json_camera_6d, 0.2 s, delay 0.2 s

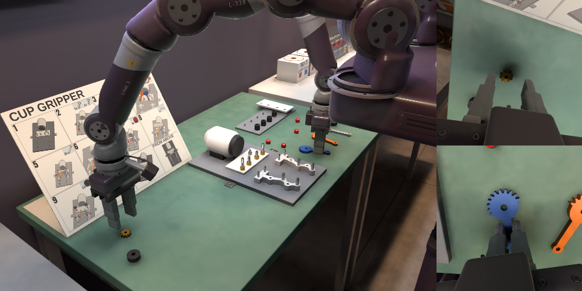R 304 9 1152, 2 88 47, 36 -45 82, 11. L -209 154 833, 3 88 47, 52 -42 75, 39. Base. Camera 571, -2 -88 -47
{"right": {"position": [0.304, 0.009, 1.152], "rotation": [-0.934, -0.153, 0.322, 0.356, -0.445, 0.822], "gripper": 0.011}, "left": {"position": [-0.209, 0.154, 0.833], "rotation": [-0.853, -0.222, 0.472, 0.520, -0.416, 0.746], "gripper": 0.039}, "base": [0.000, 0.000, 0.000]}

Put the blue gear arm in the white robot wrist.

{"right": {"position": [0.274, -0.016, 1.123], "rotation": [-0.934, -0.154, 0.322, 0.356, -0.444, 0.822], "gripper": 0.000}, "left": {"position": [-0.209, 0.154, 0.833], "rotation": [-0.853, -0.222, 0.472, 0.520, -0.416, 0.746], "gripper": 0.039}, "base": [0.000, 0.000, 0.000]}
